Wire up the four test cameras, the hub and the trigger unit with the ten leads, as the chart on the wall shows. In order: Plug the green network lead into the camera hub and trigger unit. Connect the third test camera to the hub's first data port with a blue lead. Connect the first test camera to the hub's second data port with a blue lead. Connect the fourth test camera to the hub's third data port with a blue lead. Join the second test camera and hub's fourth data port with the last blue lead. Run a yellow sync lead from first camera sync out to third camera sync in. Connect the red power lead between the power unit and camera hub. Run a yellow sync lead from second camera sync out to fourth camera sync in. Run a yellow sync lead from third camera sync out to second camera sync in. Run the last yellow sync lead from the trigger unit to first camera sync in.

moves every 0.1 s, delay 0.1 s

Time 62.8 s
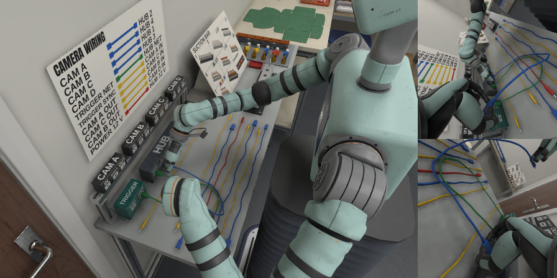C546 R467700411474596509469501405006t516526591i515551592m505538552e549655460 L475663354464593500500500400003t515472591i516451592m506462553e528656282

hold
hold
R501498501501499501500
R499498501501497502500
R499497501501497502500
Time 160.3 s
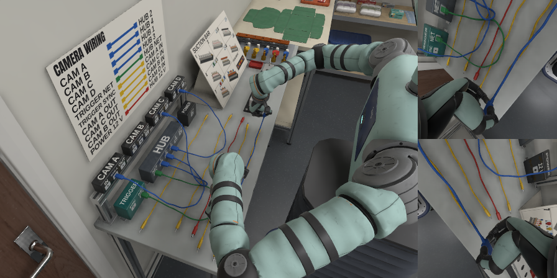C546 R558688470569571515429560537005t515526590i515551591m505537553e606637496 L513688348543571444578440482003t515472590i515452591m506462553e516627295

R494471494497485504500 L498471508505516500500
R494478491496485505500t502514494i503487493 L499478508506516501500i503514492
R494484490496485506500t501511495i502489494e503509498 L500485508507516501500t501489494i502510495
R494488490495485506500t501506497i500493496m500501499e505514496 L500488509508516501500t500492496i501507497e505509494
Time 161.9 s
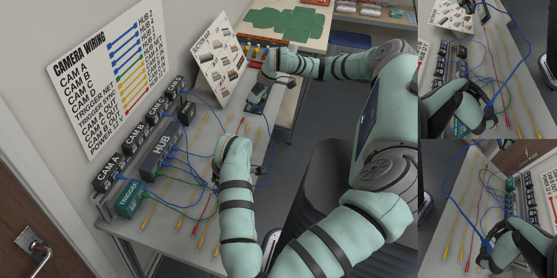C546 R543667454513593534419529449006t515526590i516551591m505538552e609650490 L507667364489594467520469407003t515472591i515451592m506462553e522631286

R491497491496486507500t501508496i501492496e500515488 L495497510509516501500t502484491i503515491
R491496491496485506500t501510496i501490495e499511488 L494496510509516501500
R491496491495485506500t501508497i501492496e498510488 L495496510508516501500
R491497491495486506500t501510496i502491495e498510489 L495497510508516501500i503515490
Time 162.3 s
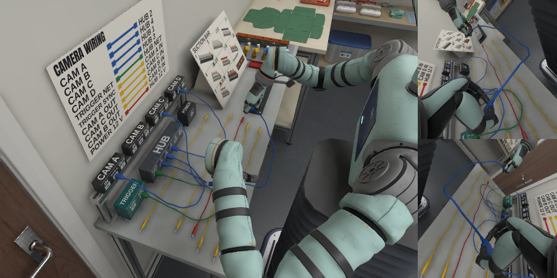C546 R538666450496596528430518430006t515526590i515551591m505538552e609656484 L504666369482597483496482402003t515472591i516451592m506462553e525636285

R491497491495486506500t501512494i502489494e496509489 L495497510508516501500
R491496491495485506500t501513494i502488493 L494496510508516501500
R491497492496486506500t501515493i502486492 L494497510507516501500
R493497493497489505500t501516492 L496497508506513501500
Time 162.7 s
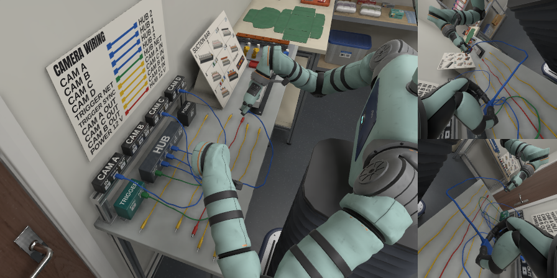C546 R533665446482597518447506415006t515526591i515551591m505538552e607660480 L501665375479598500472494404003t515472591i515451592m506462553e525640288

R496498495498492504500i502485491 L497497506505509501500
R499498497498496502500t501512494i500487493 L499498503502505500500t502487493i503513492
R501498499499499501500t501508497i500492496 Lt501491496i502508495
R501498500t501507497i501493496 Lt501492497i502507496
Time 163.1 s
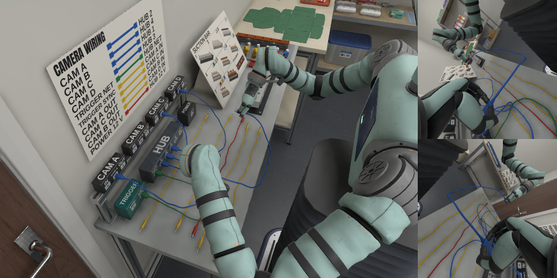C546 R530664443475596512458500409006t514526591i515552592m505538552e606661478 L499665378480597510458500409003t515472591i515451592m506462553e525642290

Lt500492496
hold
hold
hold
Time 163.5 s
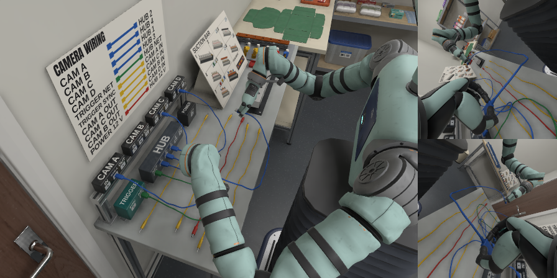C546 R530664443475596512458500409006t515526591i515552592m505538552e606661477 L500664378480597509458500409003t515472591i517451592m506462553e525642290

R502499501
L502498500
hold
hold
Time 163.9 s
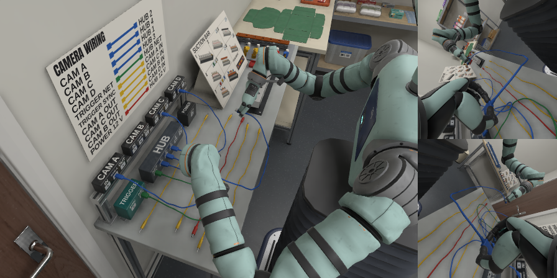C546 R530664444475596512458500409006t515526591i515552592m505538552e606661477 L500664378480597509458500409003t515472590i517451592m506462553e525642290

hold
hold
B505499503
B517496510
B532493518
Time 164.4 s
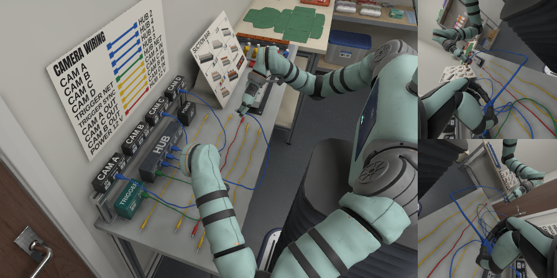C546 R530664443474596512458500409006t515526591i515552592m505538552e605661478 L500664377479597509458500409003t515472590i517451592m506462553e525642291

B541492523
B541492523
B532493518
L504497497 B517496509
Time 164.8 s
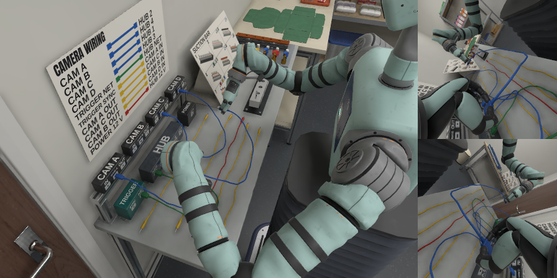C546 R511665448474596510464500407006t515526591i515552592m505538552e586661486 L485665380479598508464500407003t515472590i517451592m506462553e517642295

hold
R512493493501500501500
Lt502493497i500508495
hold
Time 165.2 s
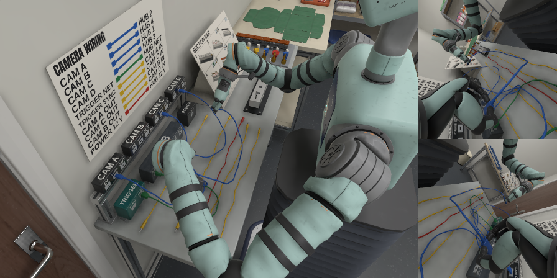C546 R508664448474596510465500406006t515526591i515552592m505538552e581661489 L483664380478597508466500406003t515472590i517451592m506462553e515642295

hold
hold
R501498501
hold
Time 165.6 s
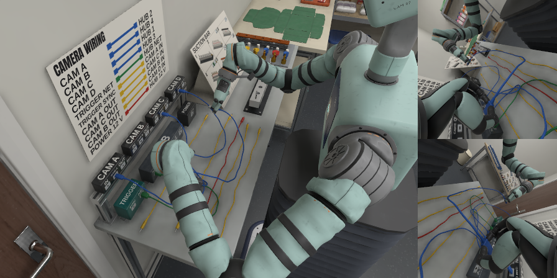C546 R506665449475596509465500406006t515526591i515552592m505538552e580661489 L481665381479598507466500406003t516473591i515451592m506462553e515642296

hold
hold
hold
R495499498 L498500503
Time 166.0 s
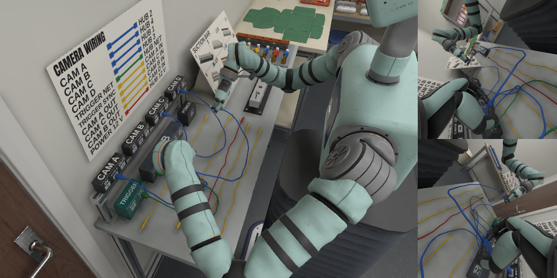C546 R508664448474596510465500406006t515526591i515552592m505538552e580661489 L483664380479597508466500406003t516473591i515451592m506462553e515642295

R490499494 L497500505
R481498489500499500500 L494499509
R473498484 L492500513
R465499479500499501500t500508496i502492496 L489501517500501500500
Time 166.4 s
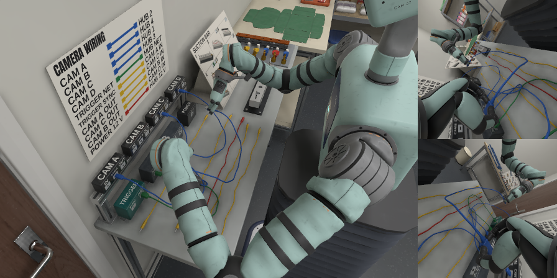C546 R502664446475596509466500406006t515526591i515552592m505538552e576660486 L481665383479598507466500406003t516473591i515451592m506462553e513642298

R461500477500499501500t500509495i502490495e467492472 L487501519t500490496i502509495
R460503476500499501500t500511495i502489494e469492469 L485501522500501501500t500489495i502510494
R462509478500499501500t501512494i502488493e473492470 L484501524t500487494i502512493
R472523484t502514493i503486492e486496481 L483502526t501486493i503513492
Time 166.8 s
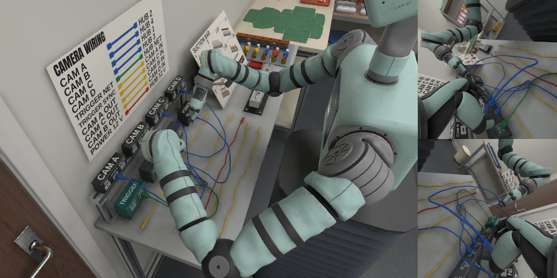C546 R485666436475596509468500405006t514526591i515551591m505538552e562656476 L474666391479598507464500407003t516472591i515451592m506462553e508643308

R484537491t502515492i503485491e498502491 L482502528500501501500t501485492i502514491
R494543497e506508495 L482501528t502485491i501515490
R500544501e508509501 L482502526500501501500t502484491
R503538508e509507504 L481504521
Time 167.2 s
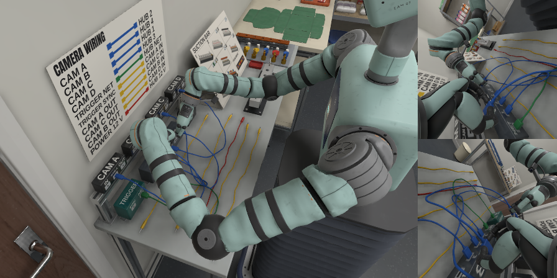C546 R476681432475596509468501405006t515526591i516551591m505538552e559657470 L466668403480598508463499407003t515472591i515451592m506462553e504642321

R504529514e509507504 L480506516
R504520516t502514493i502487493e508505504 L480506512
R504515516t501509496i501491496e506504503 L481505508
R502511510t501508497i501493497 L486501505
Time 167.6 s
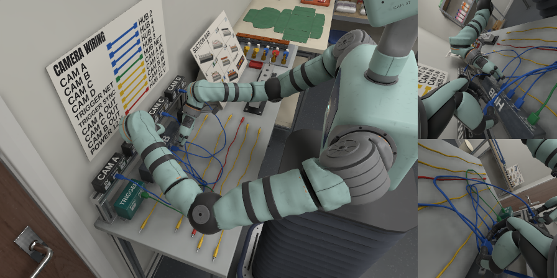C546 R477695437474596509468500405006t515526591i515551592m505538552e563660472 L457671411480598508462499407003t515472591i515451592m506462553e501640333

R500508504 L492499503
R500504500 L497498501t502486492i503514491
Lt501491495i502510494
Lt501493496i502508495
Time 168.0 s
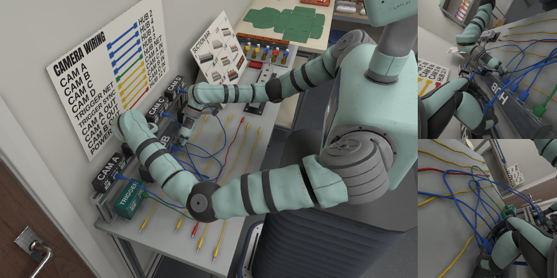C546 R477699439474596509468500405006t515526591i515551592m505538552e564660472 L452672413479597508462499407003t515472591i515451592m506462553e500638338

hold
hold
hold
hold
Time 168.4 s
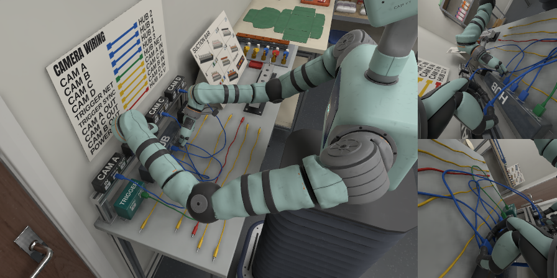C546 R477699439474596509468500405006t515526591i515551592m505538552e564660472 L452672412479597508462499407003t515473591i516451592m506462553e500638337

R500498501
hold
hold
hold
L499499501502499500500
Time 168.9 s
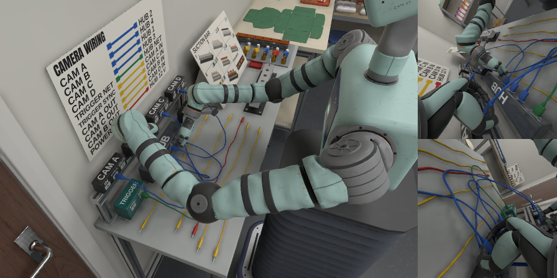C546 R476699440474596509468500405006t515526591i515551592m505538552e564660472 L452672412479597508462499407003t515473591i516451592m506462553e501638337

L497499503504497501500
L498498502503498501500
R501498499500499500500 L499498501502499501500
R501498500499499499500 L499498501
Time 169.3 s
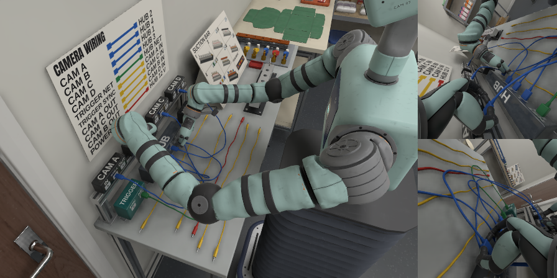C546 R476699440474596509468500405006t515526591i515551592m505538552e564660472 L451672413478597511465503406003t515473591i516451592m506462553e501639337

R500499500497500499500 L499498501
R500499500496500499500 L498498502
R500498500496499499500 Lt501491496
L499499501t501490496i501509495
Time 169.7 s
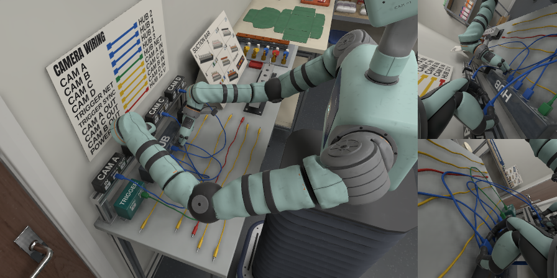C546 R476699439475597505469497405006t515526591i515551592m505538552e563660472 L450672414477597512465503406003t516473590i517452592m506462553e501639338

R500498501499500500500 Lt501488495i501511494
Lt500487494i501512493
Lt500485492i501513491
R501499500 Lt501484491i502515490
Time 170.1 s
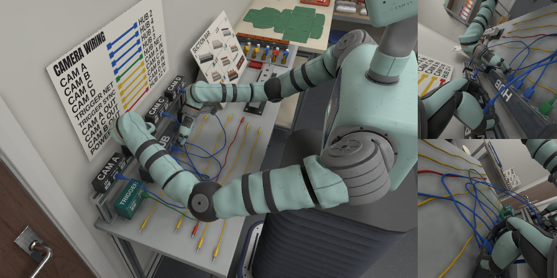C546 R476699439476597503469495405006t515526591i515551592m505538552e563659471 L449672414477597512465503406003t516472591i517451592m506462553e501639339

hold
R500500500
hold
hold
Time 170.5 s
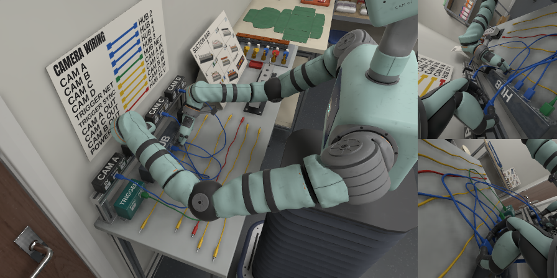C546 R476699440476597503469495405006t515526591i515551592m505538552e563659471 L450672414477597512465503406003t517472591i515451592m506462553e501639339

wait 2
R500499500
R499499500500501500500
R498498500
R498498500
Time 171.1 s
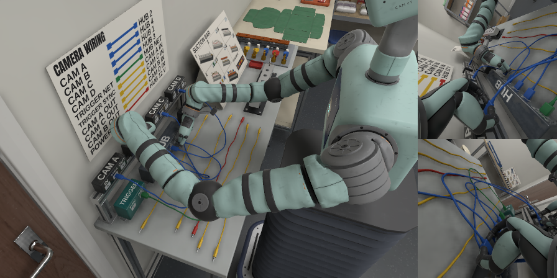C546 R476699440476597503469495405006t515526591i515551592m505538552e563659471 L450672414477597512465503406003t516472591i515451592m506462553e501639339

R498499500
R498499501
hold
Rt500509495i501491495
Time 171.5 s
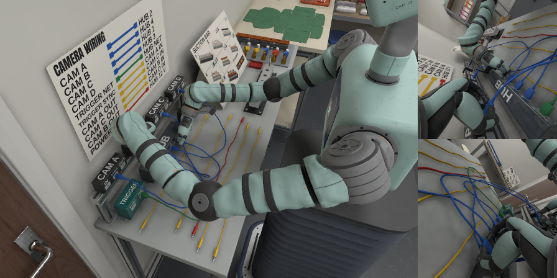C546 R475699440476597503469495405006t515526591i515551592m505538552e562659471 L450672414477597512465503406003t516472591i515451592m506462553e501639339

Rt501511495i502489495
Rt501513494i503488494
Rt501514493i503487493 Lt499484491
R500499499t501513493i501488493
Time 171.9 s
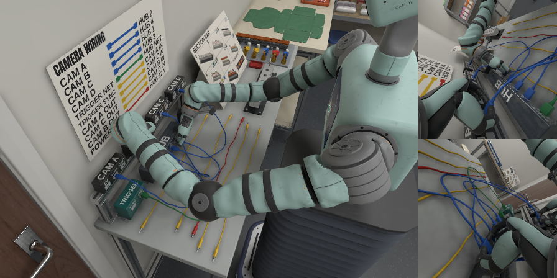C546 R475699440476597503468495405006t515526591i517551592m505538552e562659471 L450672414477597512465503406003t517472591i515451592m506462553e501638339

Rt501514492i497487492
Rt502510496i495492496
Rt502511495i497490494
Rt502510496i497491495
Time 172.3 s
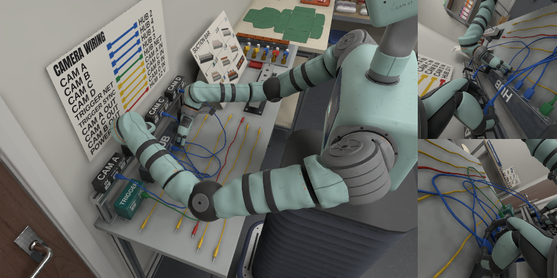C546 R475699440476597503469495405005t514527591i520551592m505538552e562659471 L450672414477597512465503406003t516472591i515451592m506462553e501639339

Rt501511495i499489494
Rt501513494i500488493
R500499501t502515492i502486491
R501499501t502516491i504484490
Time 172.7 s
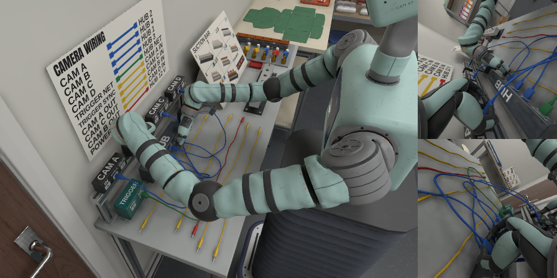C546 R475699440476597503469495405006t514526591i515551592m505538552e562659471 L450672414477597512465503406003t516472591i515451592m506462553e501639339

R503499501t502517491
R504498501t501514493i503486492
R504498500500499500500t501509496i502490495
Rt501508496i502492495
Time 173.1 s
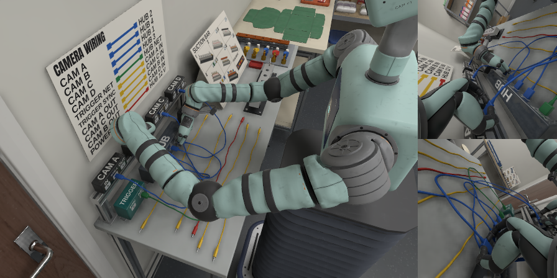C546 R476699440476597503469495405006t515526591i515551592m505538552e563659471 L449672414477597512465503406003t516472591i515451592m506462553e501639339

hold
hold
hold
R500499500499503501500
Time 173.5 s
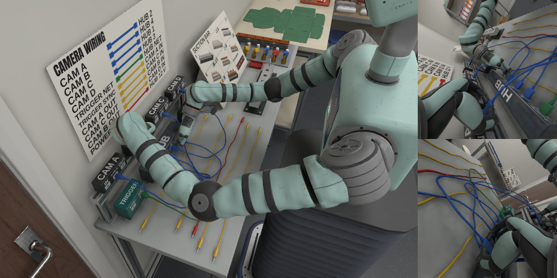C546 R476699440476597503469495405006t515526591i516551592m505538552e563659472 L449672414477597512465503406003t516472591i515451592m506462553e501639339

R499499500499505503500
R499498500499504503500
R499499501
R498499501
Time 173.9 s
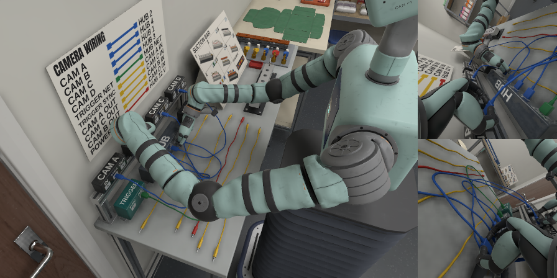C546 R475699440473596503465493407006t515526591i516551592m505538552e565661472 L449672414477597512465503406003t516472591i515451592m506462553e501639339

R498499500
R498499500
R498498500
Rt500509496i501491496
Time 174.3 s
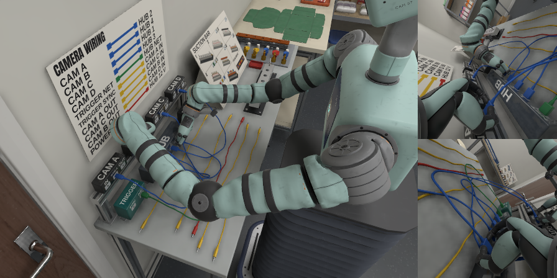C546 R475699440473596503464493407006t516526591i516551592m505538552e564660471 L449672414477597512465503406003t516472591i515451592m506462553e501639339

Rt500511495i501490495
Rt500512494i502488494
Rt500514494i502487493
R500499501t500515493i502485492
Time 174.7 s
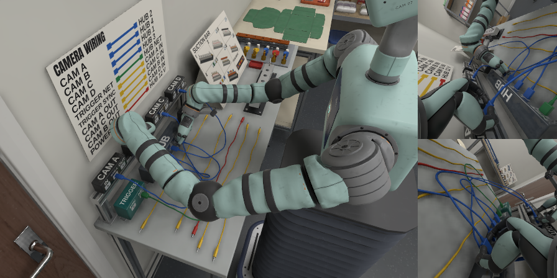C546 R474699440473596503465493407006t516526591i515551592m505538552e564660471 L449672414477597512465503406003t516472591i515451592m506462553e501639339

Rt501519490i503482489m500499501 Lt500482489i504517488
R500500501500497500500t501521488i504481487 Lt500480487i504519486
R500500499500493500500t501520489i502482488 L500499500500501500500
R498499500500491500500t502521487i504480486 L500499500500504500500
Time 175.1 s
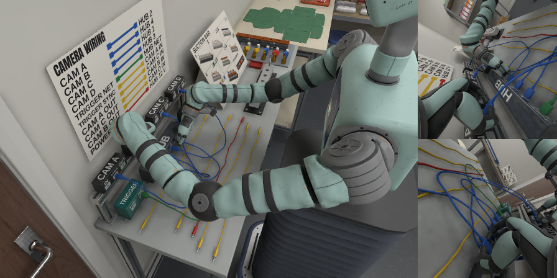C546 R474699440473596502466492406005t516526591i516551592m505538553e563660471 L449672414477597512465503406003t516472591i515451592m506462553e501638339

R497499502500491500500 L499500500500508500500
R495499503500494500500 L497500501500508500500
R493499503 L495499503500506500500
R492499504 L493500503500504500500
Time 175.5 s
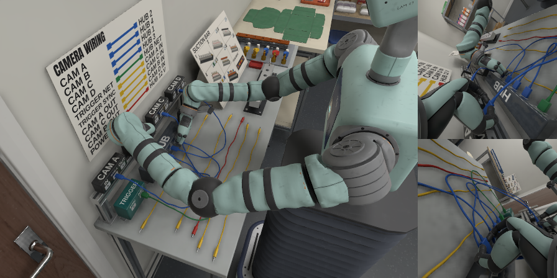C546 R474699440473596499478493403005t518526591i515551592m505537553e560657471 L449672413478597514457503410003t516472591i516451592m506462553e500637341

R491500504 L492500504
R492500504 L493500504
hold
hold
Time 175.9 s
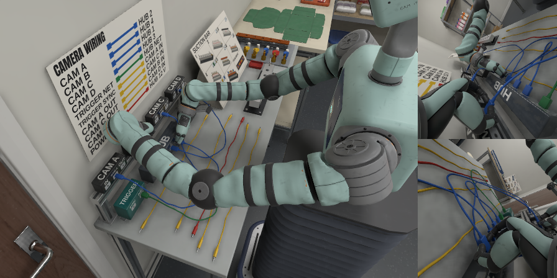C546 R472699440473596499478493403005t520527591i515551592m505537553e558655470 L448672414479597515454504411003t516472591i516451592m506462553e500635344

hold
L496500502
hold
hold
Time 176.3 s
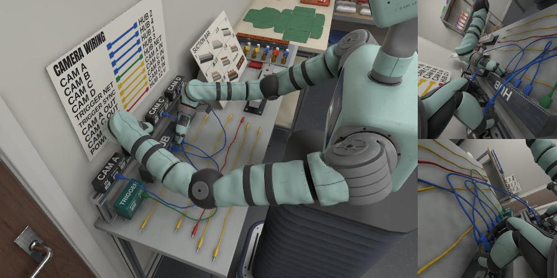C546 R472699441473596499478493403005t520527591i515551592m505537553e558655470 L448672414479597515454504411003t516472591i516451592m506462553e500635345

R497500502500502500500 L497500501499498499500
R499500501500505500500 L499500501499495499500
R501500500500506500500 L501500500500494500500
R502499499499505500500 L502500500500495500500
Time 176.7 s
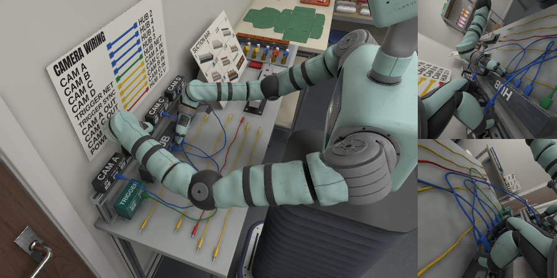C546 R472699441473596500474493404005t519527591i515551592m505537553e559656470 L448672414479597513458503409003t516472591i516451592m506462553e500635343

R502499500499503500500 L502499500
R502499500
hold
Rt499520488i504481487 L502499500500500500500
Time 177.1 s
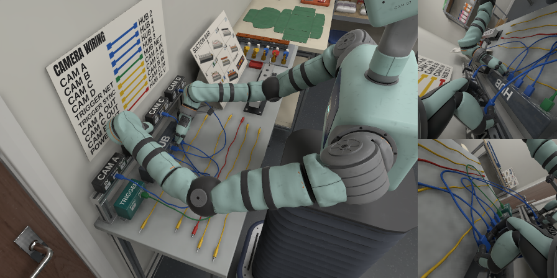C546 R472699440473596501470493405005t518527591i515551592m505537553e561658471 L448672414478597513462503408003t516472591i516451592m506462553e500637341

Rt499516491i503485491m500501499
Rt498512494i502489494
hold
Rt499511494
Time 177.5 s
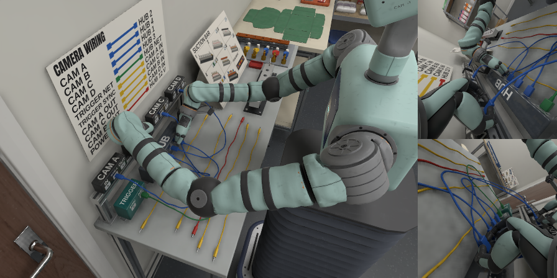C546 R472699440473596501470492405006t517526591i515551592m505538552e561658471 L448672414478597513462503408003t515472591i516451592m506462553e500637340

hold
hold
R500498501500497501500
R499498501500495501500
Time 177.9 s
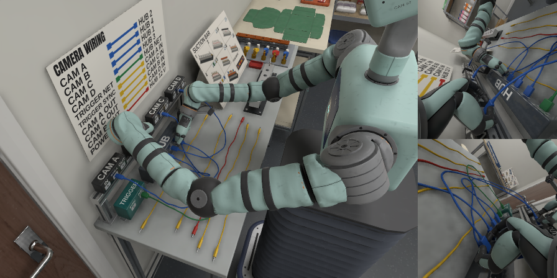C546 R473699440473596501470492405006t517526591i515551592m505538552e561658471 L448672414478597513462503408003t514472591i516451592m506462553e500637340

R498499502501494502500t499514494i503487493
R496499502501495503500t499516492i503485491
R495499502501497503500t499518491i502484490
R494498502501499503500t499520489i500482488
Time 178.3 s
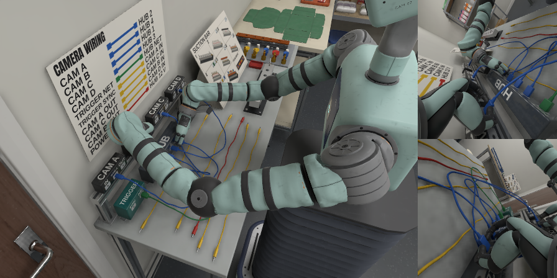C546 R472699441470595500477493403006t518526591i519551592m505538552e560657470 L448672414478597513462503408003t514472591i516452592m506462553e500637341

R493498502501500503500t499522487i502481487
R494499502t500522486i504480486
R495499502500500502500i504480486
hold
